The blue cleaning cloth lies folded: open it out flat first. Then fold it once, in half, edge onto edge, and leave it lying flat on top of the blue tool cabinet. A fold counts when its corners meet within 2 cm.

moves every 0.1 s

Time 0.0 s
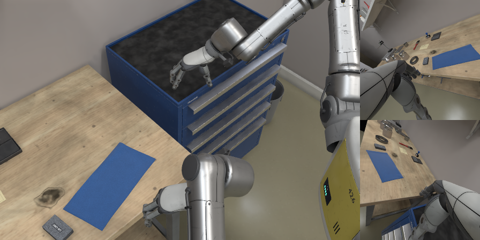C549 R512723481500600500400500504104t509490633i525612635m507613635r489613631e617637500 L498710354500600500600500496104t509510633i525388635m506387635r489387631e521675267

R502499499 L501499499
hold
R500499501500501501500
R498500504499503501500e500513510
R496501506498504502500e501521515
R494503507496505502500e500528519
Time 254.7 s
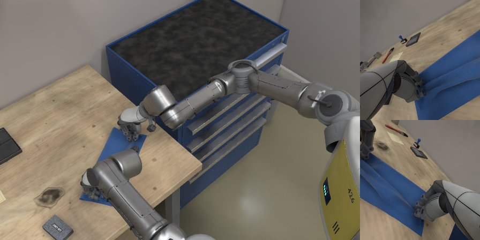C549 R459762454501600500403501525000t517541635i525554636m507555636r489555631e559726495 L439763400501600500597499475000t517456634i525440636m506441635r489441631e514704322

R507501498t501503498i500503499r500504500 L504500498t499506500i500497500m500496500r500494500
R506501498t500502499i501507500m500503500r500502500 L504500498500500501500t499506500i500496500
R505501498t500501499i501507499r500503500 L505500498t499505500m500498500r500497500
R505500498t500498500i500505498m500503500 L505500498t500502500i500497500
R504500498t499495500i499505498m500505500r500504500 L504499498t499503500i500496500m500496500r500497500
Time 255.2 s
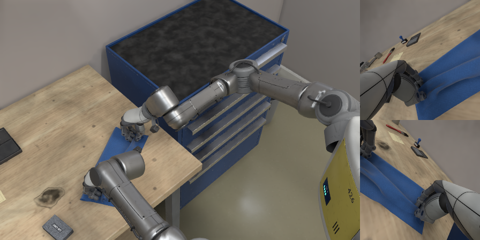C549 R461762454501600500403501525002t517543634i525563634m506560635r489560631e560727496 L441763400500600500597500475011t516463634i525435635m506437635r489436631e513704320

R504500498t499493501i499503500m500505500r500504500 L504499498t499504500i500495500r500497500
Rt499491500m500507499r500505500 L504500498i500495500m500496500r500496500
R503499499t499491500m500507500 L504499498i500496500
R503500499t498489500i500503501m500507500r500505500 L504499498t499504500i500495500m500496500r500496500
R504499498t499491500i500504501m500502501 L504499498i500495500
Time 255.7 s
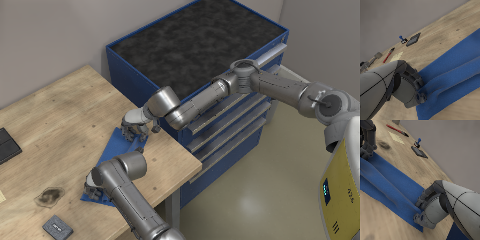C549 R462763454501600500403501525021t515531634i525567635m506570635r489567631e561727496 L442763400500600499597500475022t516468634i525429635m506431635r489430631e513704319

R504499498t498490500i500507501m500503501r500506500 L504499498t499504500i500495500m500496500r500496500
R503500498i500506500 L504499498i500496500
R503500498t499494500i501509500m500505500r500506500 L504499499t499504500i500495500m500496500r500496500
R503500498t500500501 L504500499t500503500i500498500
R503500499t500498501i500510500m500508500r500506500 L504500498501500500500t499504500m500496500r500496500
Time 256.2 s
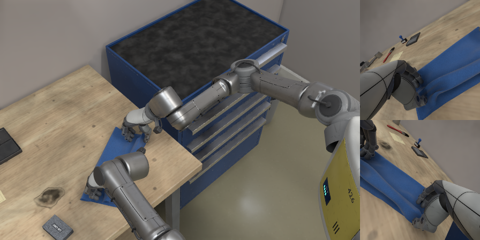C549 R464763453501600500403500525036t514523634i525576635m506574635r489575631e561727497 L444763399500600500597500475032t515472634i525423635m506426635r489425631e513705318

R503500499t500500501i500509500m500508500 L504499498t499507500i500497500m500493500r500494500
Rt500499500m500507500 Lt498510500i500494500m500491500r500492500
Lt499509500m500492501
Ri500501500 Lt499504500m500497501
Rt501507499i500499500m500500501r500499500 Lt500502500i500500501
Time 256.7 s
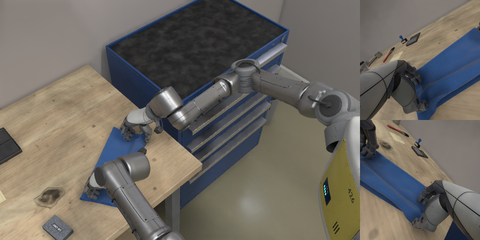C549 R464763453501600500403500525043t514523634i525583635m506582635r489578631e562727497 L444763399500600500597500475049t513482634i525417635m506417635r489417631e513705316

Rt501513498i500495500m500497500 Lt500499500
Rt501518496i499491499m500496499 Li500501500m500499500
Rt501513497m500496499r500499500
Rt500505499m500497500r500497500 Lt500499500
Rt499497501i500499500r500497500
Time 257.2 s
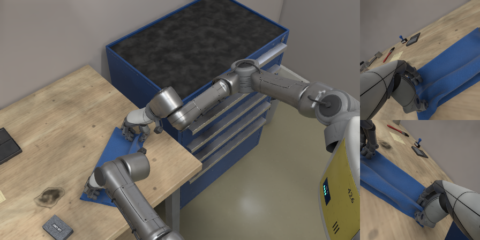C549 R464763453501600500403501525019t517540631i524575634m506576634r489576631e562727497 L444763399500600500597500475048t513481634i525418635m506417635r489417631e513705316

Rt498495502i500501501r500497500
Rt498495502
Rm500500501r500498500
Rt499497501r500498500
Ri501501500m500499500
Rt499497500 L501500499t500502500i501497500m500498500r500498500
R499500499t499493500i501503500m500502500r500504500 L500500499m500497500
R498500499500500501500t498491501i500502501m500502501r500505500 L499500500t499503500i500495500m500495500r500497500
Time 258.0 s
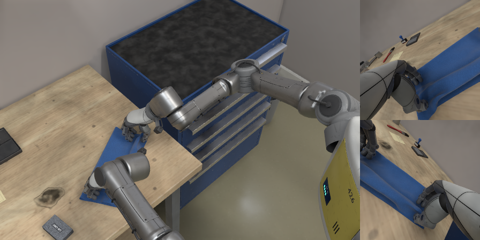C549 R464763453501600500403501525027t516532633i525576635m506576635r489573631e561727497 L444763399500600500597500475050t513482634i525416635m506416635r489415631e513705317

R498500499t498488501i500505501m500505501r500509500 L499500500t499503500
R498501499t499492501i500502501m500503501r500504500 L499500500500500501500t499504500i500496500m500495500r500498500
R498501499t498489500i500506500m500506500r500505500 L499500500t499505500i500496500m500495501r500498500
R498501499t499493500i500503500m500503500r500501500 L499500500t499505500i500495500m500495501r500497500
R498501499t498491500i500507500m500506500r500504500 L499500500t499505499i500497500m500496500r500497500
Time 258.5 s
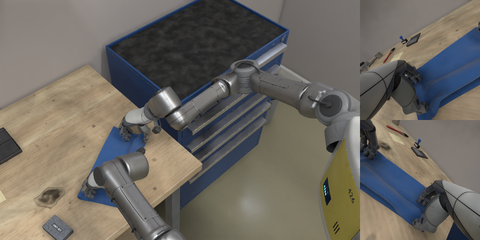C549 R462763453500600500403500525044t514520634i525580635m506581635r489582631e561727496 L443763400499600500597501475061t512487634i525410635m506411635r489412631e513705318

R498501500t499495501i500504500m500504501r500501500 L499500500t499506499m500495500r500496500
R498501500t499492501i500508500m500507501r500504500 L499500500t499506500i500499500m500494500
R498501500t498490500i500510500m500510501r500507500 Lm500494500r500498500
Rt498489499i500511500m500513500r500508500
R501501499t498490499i500506500m500512500
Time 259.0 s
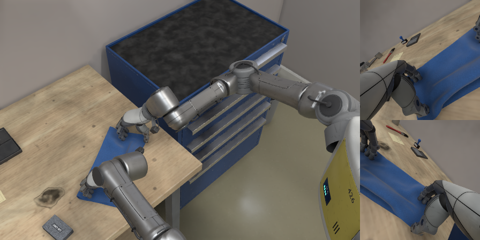C549 R461763453500600500403500525066t512508634i525592635m506590635r489589631e560727495 L442763400499600500597501475069t512492634i525408635m506405635r489408631e513705319

Rt500499500i500501500 Li500499500m500499501
Rt501504500i500497500 L501500499t500497500i500502500r500502500
Rt501505500i500496500 Lt500492500i500505500m500502500r500505500
R501501500500500500500t501504500m500501500 Lt501489500i499507500m500503500
Ri500497500 Lt500491500m500504500r500504500
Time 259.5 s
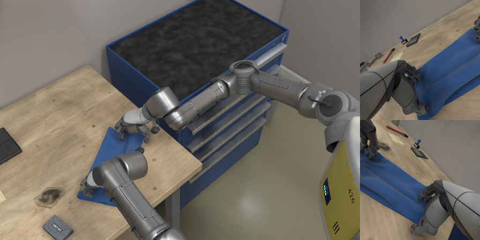C549 R461763453499600500403499525068t512510634i525592635m506595635r489591631e560728495 L442763400499600500597501475061t513486634i525413635m506406635r489412631e513705319

Rt500501500m501500501 Lt500494500i500503500m500504500r500504500
R501500499m500499501 Lt500497500i500502500m500504500r500505500
Rm500498501 Lt500499500i500502500m500504500r500504500
Rm500498501 Lr500503500
Rm500497500 Lm500502500r500503500
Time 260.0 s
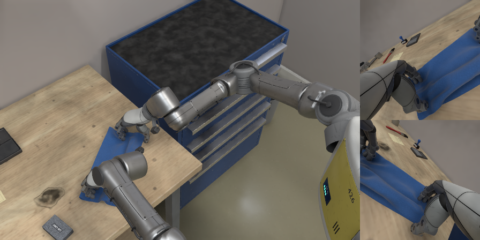C549 R461763453499600500403499525065t512511634i525590635m507594635r489591631e560728495 L442763400500600500597500475052t513483634i524417635m506412635r489419631e513704319

Ri501500500m500497500 Li500501500
R501499500i500501500m500497500 L501498499
R501493500m500497500 L501493499m500501500
R501485499 L501485498m500501500r500501500
R501477499 L502476498t500502500i500498500m500502500r500494500e499493501
R502472499m500501500 L502471499t499505500i500494500m500498500r500491500
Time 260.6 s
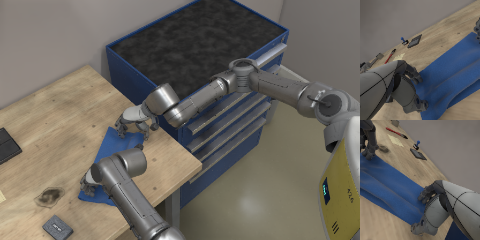C549 R461759453500600500403500525063t512511634i525591635m506590635r489591631e559725496 L442759400499600500597500475051t513482634i524417635m506413635r489420631e513702318

R502470498 L502471499t499508500i500491500m500494500r500488500
R501475499 L501476499
R500485499 L501486499m500497500
Lr500499500
hold
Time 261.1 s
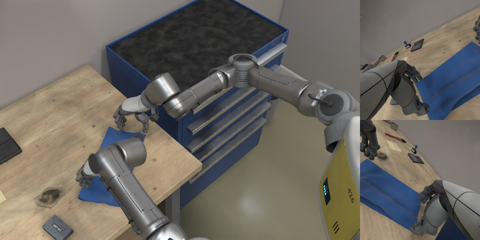C549 R461748453500600500403500525064t512511634i525591635m507591635r489591631e557721496 L442748400499600500597501475066t512490634i524408635m506408635r489407631e512697318

hold
R500499499500496500500t500501500i500499500m500499500r500499500 L504497495t500499500i500501500m500501500r500501500
R499499500500492500500m500498500 L506494492m500502500r500502500
R499500500501490500500t500504500i500498500m500499500 L507493490500499500500t500496500i500502500m500501500
R499500499500489501500t500502500m500499500r500499500 L508493490t500499500m500501500
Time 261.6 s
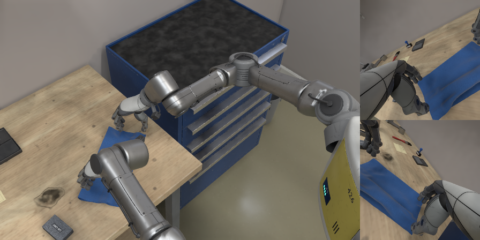C549 R460748453500600501401500514060t512513634i525589635m506590635r489591631e558720497 L444746397499600500597501476063t512488634i524410635m506409635r489409631e512697314

R498501499500487500500t500504500i500498500m500499500e503495504 L509492489500499500500t500498500i500502500m500501500r500501500
R497500500500485500500t500501500m500498500r500498500 L509491488500498500500t500494500i500504500m500503500r500502500
R497500500500484500500 L510491486t500499500i501500500m500501500
R497500500500484501500i500499500 L511490486500499499500t500496500i500503500m500502500r500502500
R497500500500483501500m500499500r500499500 L511490485500498499500t500502500i501500500m500501500
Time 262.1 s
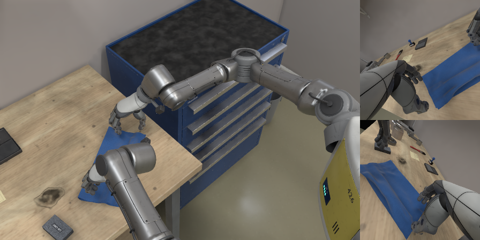C549 R458750454499600501401500485057t513514634i525588635m506588635r489589631e560717499 L449742391499600500598501478056t513484634i525413635m506412635r489411631e512694306

R497501501499482500500t500501500i500499500m500498500r500498500 L511489485t500501500i500501500m500502500
R496501500499481500500t500504500i500498500m500499500 L512489485500499499500t500501500m500501500r500501500
R496501500500481500500t500501500i500499500m500499500 L511489484500498499500t500499500i500501500m500501500r500502500
R496500500500481500500t500503500i500498500m500499500r500499500 L511489483t500496500i500502500m500501500
R497500500500481500500t500500501m500498500r500499500 L512488484500499500500t500499500
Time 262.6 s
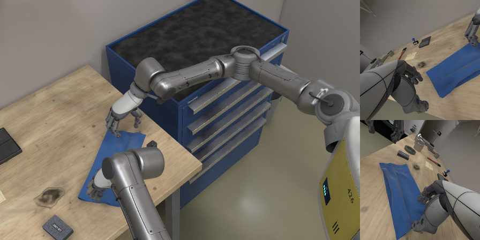C549 R455751454500600500413500451052t513517634i525585635m506586635r489587631e559714499 L454736383499600501598501481054t513483634i525414635m506413635r489413631e512691297

R497500500500481500500t500503500i500498500m500499500r500499500 L513488484500498500500t500497500i500502500m500501500r500501500
R496501500500481500500t500501500m500499500r500498500 L512489484t500499500m500502500r500502500e501498487
R496501501500481500500t500500499m500499500 L512489485499498499500t500496500i500502500m500501500e501499490
R496501500500482500500i500499500m500498500 L511489485t500499500i500501500m500502500
R497501500500483500500r500499500 L511489486500499499500r500501500
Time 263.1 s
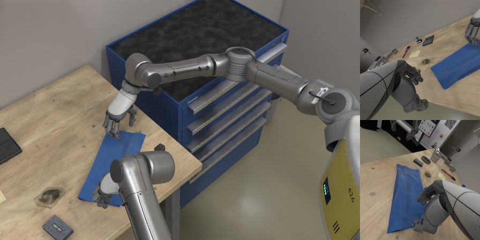C549 R453752455500600500432500427050t513518634i525584635m506584635r489585631e553712495 L459731376499600500599501484049t513481634i525416635m506415635r489415631e513689289

R497500499501483500500t500501500i500499500r500499500 L511490485500498499500i500501500r500502500
R497500500501483500500t500503500i500498500m500499500r500499500 L511490486m500501500
R497500499500484500500t500500501m500499500r500498500 L510490487500499500500t500499500i500502500m500502500
R498500500500486500500t500501500 L509491488500499500500t500496500i500502500m500501500r500501500
R498500500500487500500t500506500i500496500m500498500r500498500 L508492489t500499500m500501500r500502500
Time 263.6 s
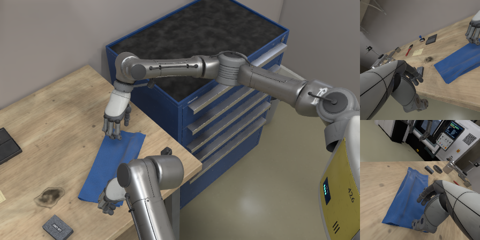C549 R451753455499600500459500409046t513519634i525582636m506582635r489582632e546711489 L465726369500600500599500487045t514479634i525419635m506418635r489417631e515686282

R498500500500489499500t500501500i500499500m500499500 L508493491500499500500m500501500
R498499499501490500500t500504500i500497500m500498500r500499500 L507493491t500500499i500501500m500502500
R500499499501492500500t500499500i500501500m500499500 L506494492500499499500t500496500i500502500m500501500r500501500
R500499499500493500500 L505496493t501491499i500504500m500501500
Lt500501500i499500500
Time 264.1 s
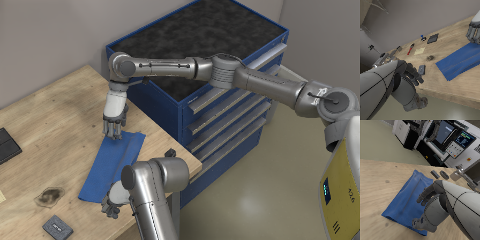C549 R450753455500600500474500403042t514522634i525580636m506580635r489581632e540709483 L467724365500600500599500488039t514476634i525421635m506419635r489419631e516685278

Lt499503500i500499500
R502499498501500500500
hold
R501498499
R501498499
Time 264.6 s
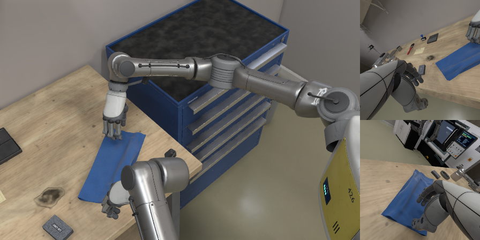C549 R450753455500600500475500403043t514521634i525581636m506580635r489581632e540709482 L467724365500600500599500488042t514478634i525420635m506420635r489419631e516685278

R501501498
R501513497
R501523495
R502522496 L501499499
R502514498
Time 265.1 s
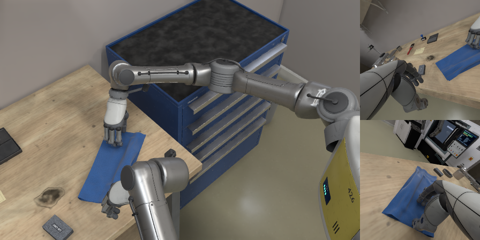C549 R449762454500600500475500403043t514521634i525581636m506580635r489581632e540713481 L467724365500600500599500488042t514478634i525420635m506420635r489419631e516685278

R502506498
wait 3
R501500499 L501499499
hold
hold
R501501499t500503500i500496500m500497500r500496500
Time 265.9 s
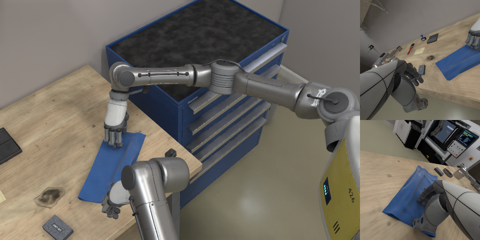C549 R450763454500600500475500403043t514521634i525580635m506580635r489581632e540714481 L468724365500600500599500488042t514478634i525420635m506420635r489419631e516684278

Rt501504500i500495500m500495500r500495500
Ri500495500r500495500
Rt501504500i500495500m500495500r500495500
Rt501504500i500495500m500495500r500495500
Ri500495500m500495500r500494500
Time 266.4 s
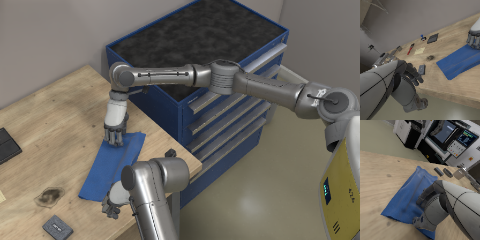C549 R449763454500600500475500403031t514525634i525573636m506572635r489572632e540714481 L467724365500600500599500488042t514478634i525420635m506420635r489419631e516684278

Rt501504500i500494500m500495500r500494500
Rt501504500i500494500m500495500r500494500
Rt501505500i500494500m500495500r500494500
Rt501505500i500494500m500495500r500494500
Rt501505500i500494500m500495500r500494500
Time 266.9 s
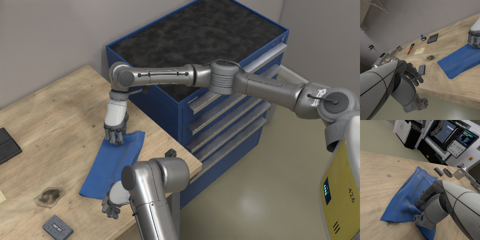C549 R449762454500600500475500403018t515531634i525565636m506564635r489562632e540714481 L467724365500600500599500488042t514478634i525420635m506420635r489419631e516685278

Rt501505500i500494500m500495500r500494500
Rt501505500i500493499m500495500r500494500
Rt501505500i500493499m500495500r500494500
Rt501505500i500494500m500495500r500494500
R502501499t501506500i500495500m500495500
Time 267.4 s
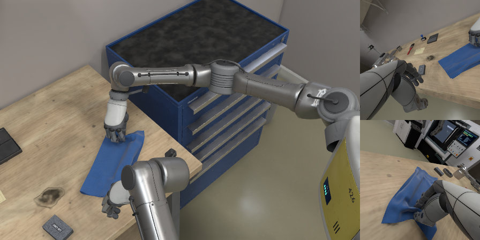C549 R449762454500600500475500403003t516537635i525555636m506556636r489553632e540714481 L468724365500600500599500488042t514478634i525420635m506420635r489419631e516685278

Rt501506500i500495499m500495500
Rt501507500m500495500
Rt501505499i499497499m500498499
Rt501511497i498494498m500496498
Rt502516495i498492497m500494497
Rt502517495i498491497
Rt502517495m499494497
Rt502517495
Rt502517495
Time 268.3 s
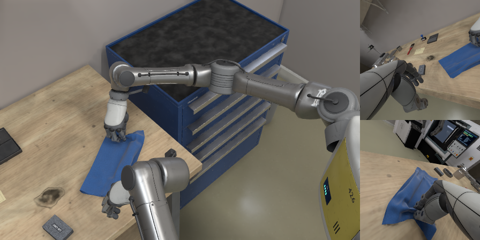C549 R449762454500600500475500403000t516538635i526552635m507554636r489552632e540714481 L468724365500600500599500488042t514478634i525420635m506420635r489419631e516685278

Rt502517495
Rt502517495
R502498500t502517495
R502490501t502517495
R502481502t502517495
R503474503t502517495
R503474503t502517495
